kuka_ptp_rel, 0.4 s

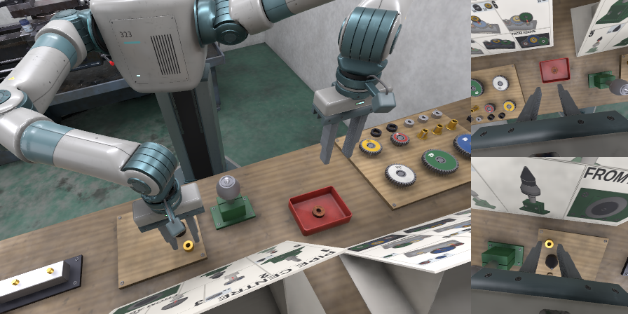R joints 91 -3 -95 72 -88 86 -126, 624 129 55, -1 0 -100, 34 -94 0, 40. L joints -30 115 31 109 110 -82 49, 499 479 196, 0 0 -100, 31 -95 0, 43. Torso joints 680. Base. Camera 917 305 644, -68 -8 -73, -2 100 -8

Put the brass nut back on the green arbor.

R: PTP_REL {A1 -0.04, A2 -0.07, A3 0.00, A4 -0.07, A5 -0.02, A6 -0.01, A7 0.01}
